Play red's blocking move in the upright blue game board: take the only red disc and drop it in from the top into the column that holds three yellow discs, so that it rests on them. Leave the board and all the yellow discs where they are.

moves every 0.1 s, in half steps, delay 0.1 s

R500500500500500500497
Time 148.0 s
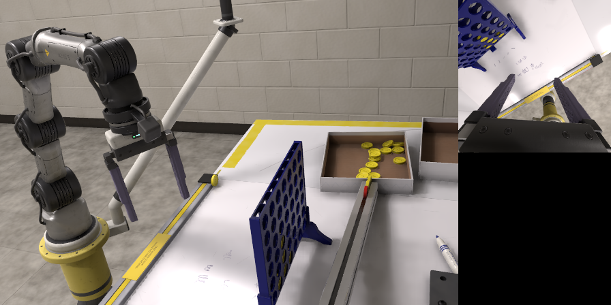C527 R456596408508600497411506455080e399540462

R510498515497502495500
R524496537492508488494
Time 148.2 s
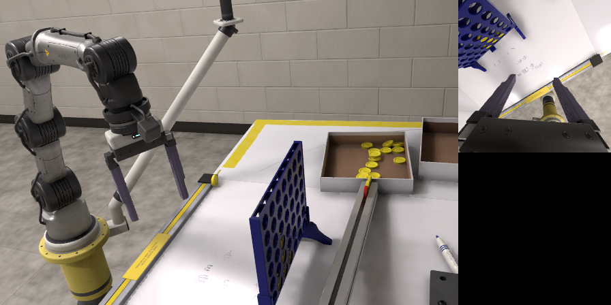C527 R456596409508600497411506455077e399540462

R540494560490512481500
R553494577488514474494
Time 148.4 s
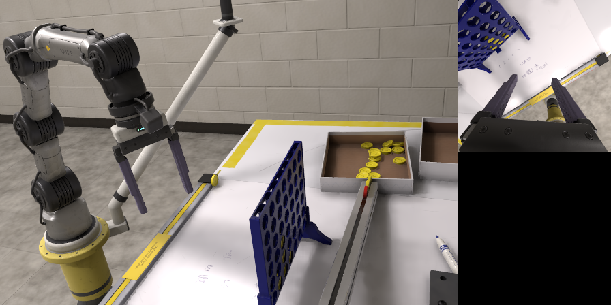C527 R459596414514599493410510458071e397538466

R563494585487514470500
R569496586490514471494
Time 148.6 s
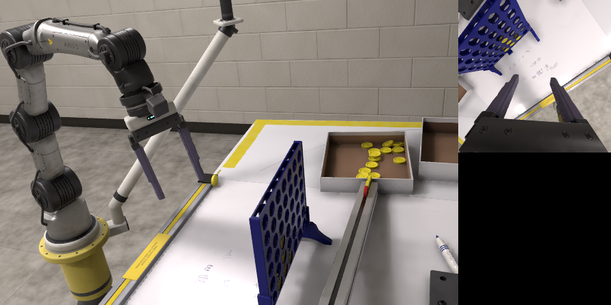C527 R465595423523596487409517463065e393536472

R575498585495514470500
R579502580496512472495
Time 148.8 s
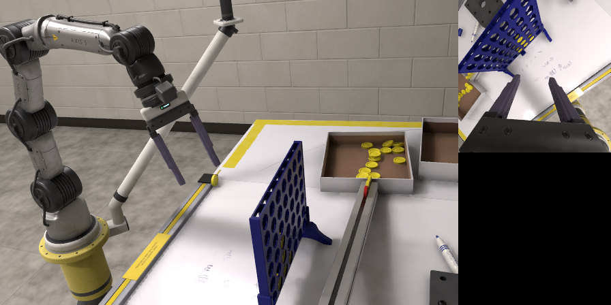C527 R473595432533593482409526467059e390535478

R584506576500512474500
R588510571505510478495
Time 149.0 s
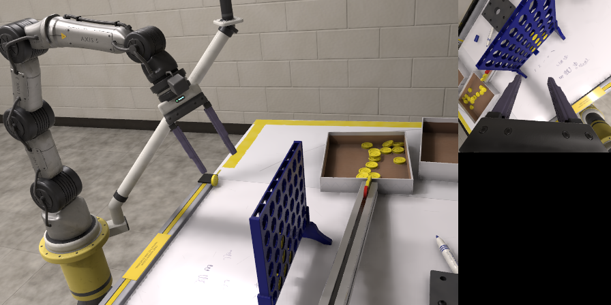C527 R482595441541589479411535470054e388535481

R592514567507508481500
R595518560508506483495
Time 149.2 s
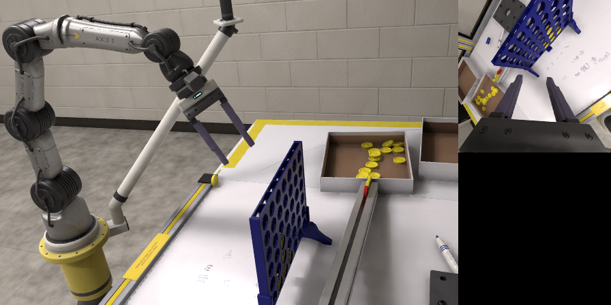C527 R492596449547586479413542475049e391535482

R597522553510504486500
R600524547514502488496
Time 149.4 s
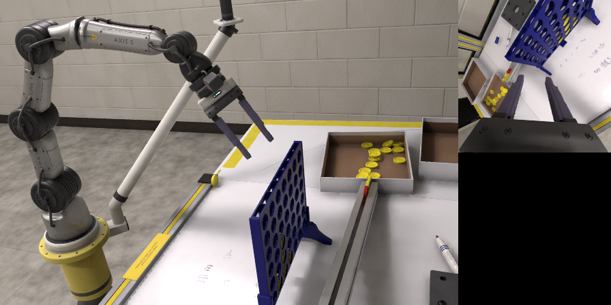C527 R502598455552583481415548478044e397537482

R600530539517500493500
R600534532519500497497
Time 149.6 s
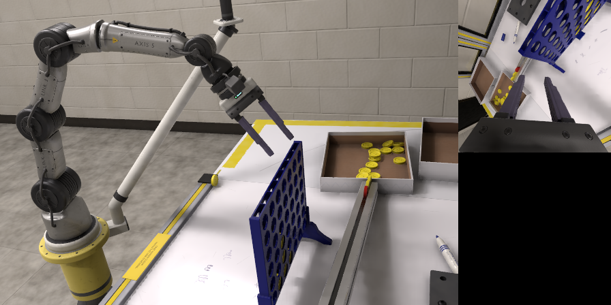C527 R513601460554583485416552481040e405539482

R603538526523500499500
R603538518524500501496
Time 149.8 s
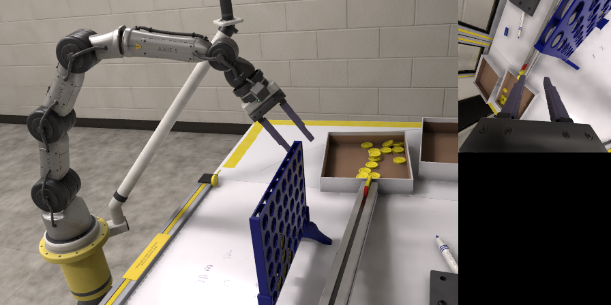C527 R524605463554583491416553486037e416544480

R596544511525502505500
R591544507527504508500
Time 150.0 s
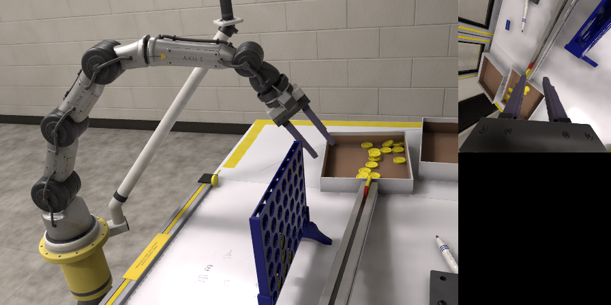C527 R538611465552585501415552492033e433555477

R578546506528508510500
R560546504528514513500
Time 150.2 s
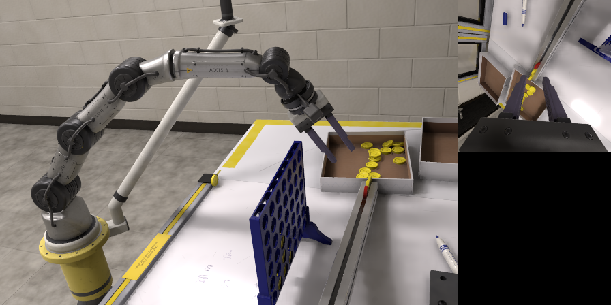C527 R547616466549587508413549500033e445566474

R539544501525522512497
R516544499519526514507
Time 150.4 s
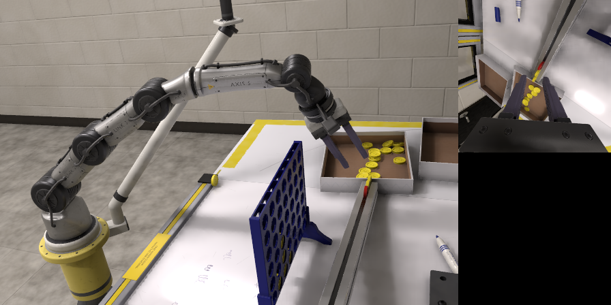C527 R551621466545588513411543512030e452576472

R504540499513526513500
R504540502510522508500
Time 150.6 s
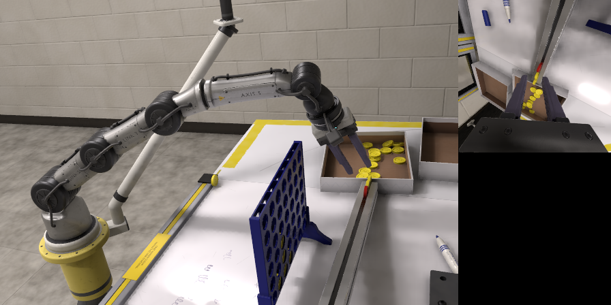C527 R552624466542590514410539520030e454579471

R505532504508514504500
R502518503504506502500
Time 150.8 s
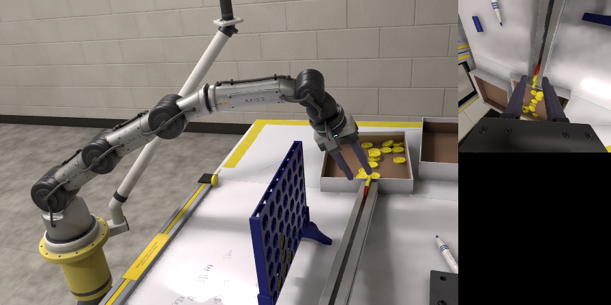C527 R552629467541590514411535529030e456583471

R500504500
hold
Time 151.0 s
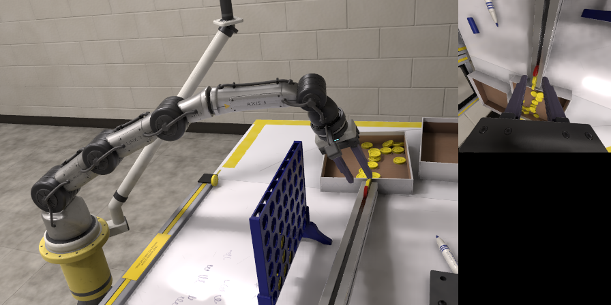C527 R552630467541590514411535530030e456582471

hold
R504514502500500500497
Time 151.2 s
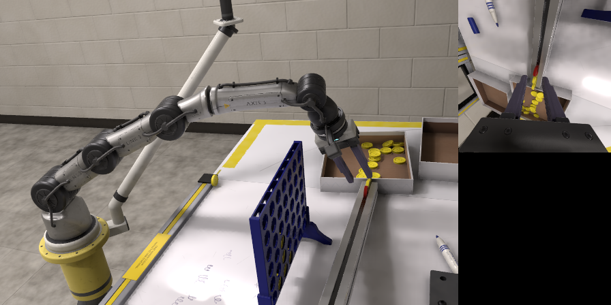C527 R552630467541590514411535530030e456582471

R509526503501500502500
R511532505501500502497
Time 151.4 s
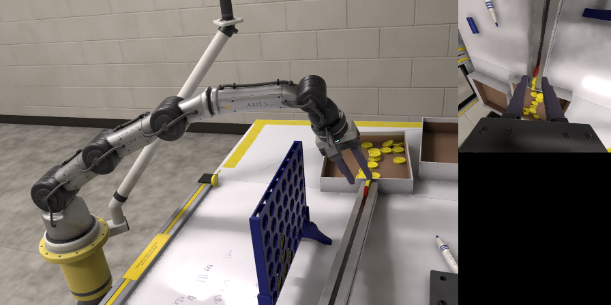C527 R553632467540590514411535530027e456583471

R511528505
R511524505500500500497
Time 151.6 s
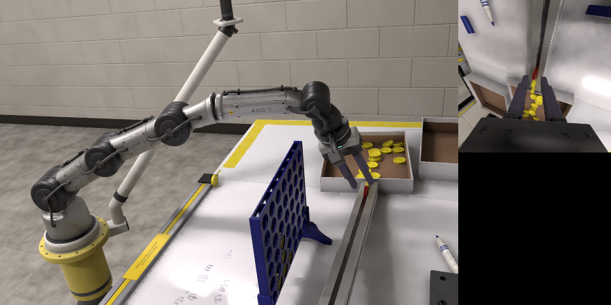C527 R554635468540591515411534530025e458586471

R509518503
R507512503500500500497
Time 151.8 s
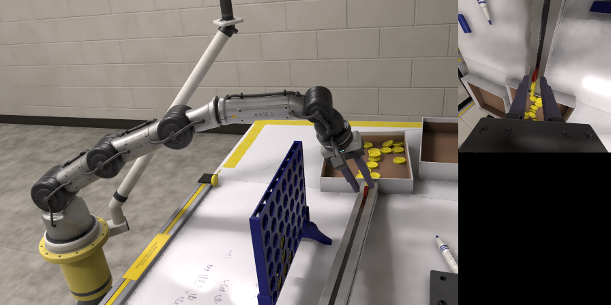C527 R555638468540591515411534530022e459589472

R504508502
R501504502500500500497
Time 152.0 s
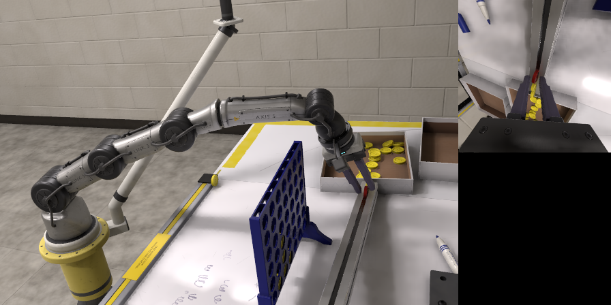C527 R556639468540591515411534530019e459590472

R500502500
R500500500500500500497
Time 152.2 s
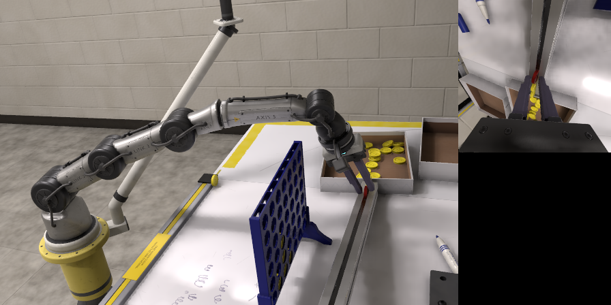C527 R556639468540591515411534530016e459590472

hold
R500500500500500500497
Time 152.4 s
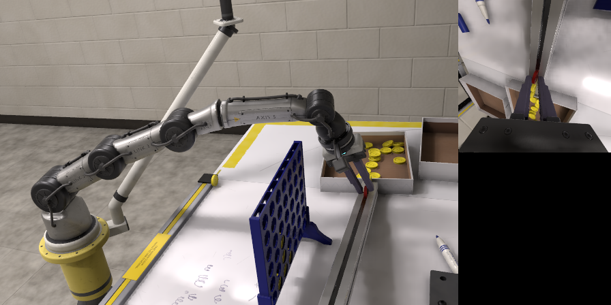C527 R556639468540591515411534530013e459590472

hold
R500500500500500500497
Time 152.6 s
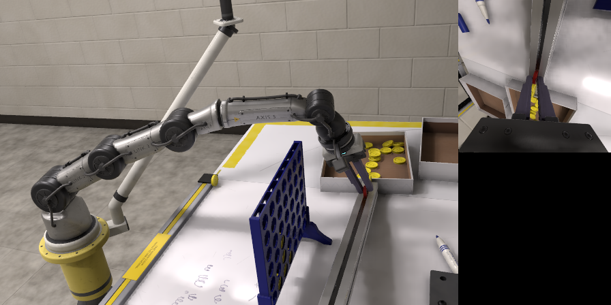C527 R556639468540591515411534530010e459590472

hold
hold
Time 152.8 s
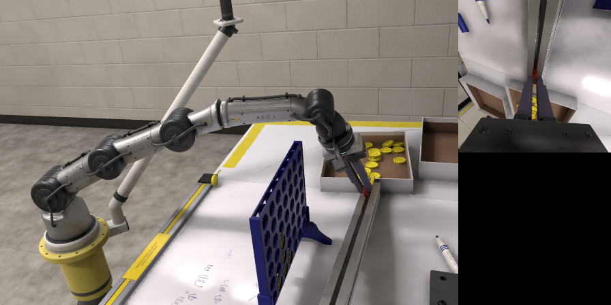C527 R556638468540591515411534531007e459590472

hold
R500504500
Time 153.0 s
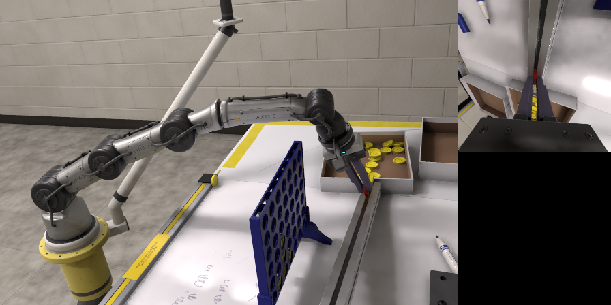C527 R556638468540590515411534531007e459590472

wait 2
R500498500
R499492503
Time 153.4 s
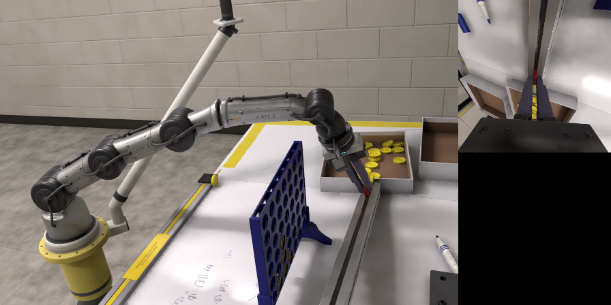C527 R556638468540590515411534531006e459590472

R498490504
R495490503
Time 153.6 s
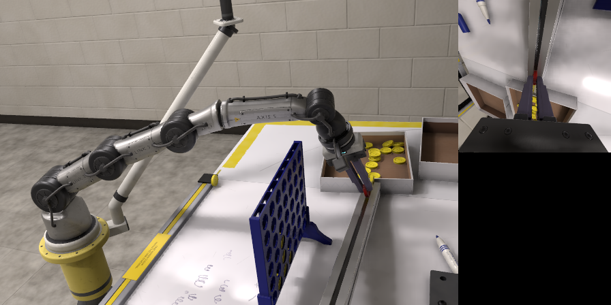C527 R556638469539591515411534531006e460590472

R493492504
R491498504
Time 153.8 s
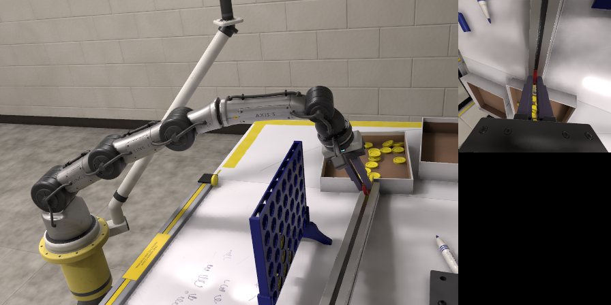C527 R555637469540591515411534530006e459589472

R492490506
R494476506
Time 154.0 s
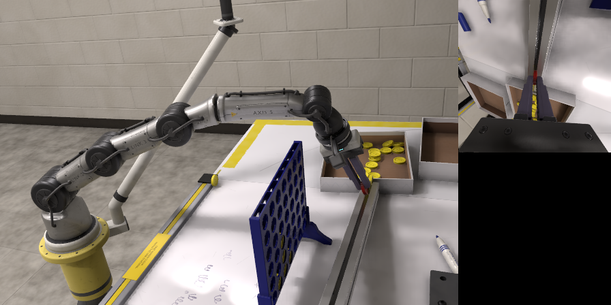C527 R554637469540591515411534530006e458586472

R503456498498498494500
R512436485494498487500
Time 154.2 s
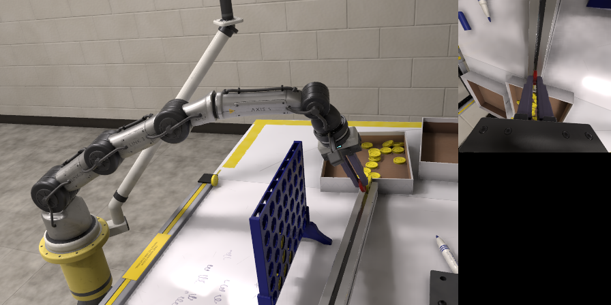C527 R554634470540591515411534530006e457585473

R522422464485498481500
R525418447478500478500
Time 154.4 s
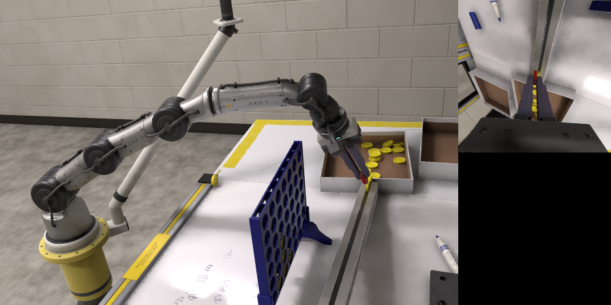C527 R555625468545588512413541528006e456583472

R503420436472504483500
R477420432469508489500
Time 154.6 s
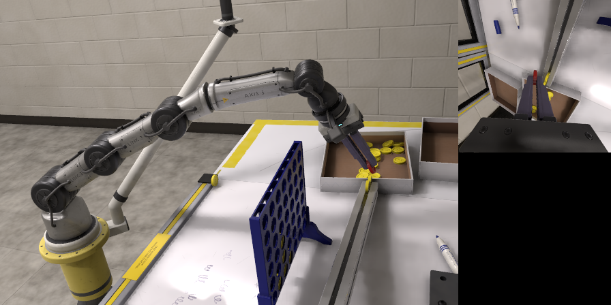C527 R558619463551586506416548525006e456583472

R453422435472512497500
R436430439472514504500
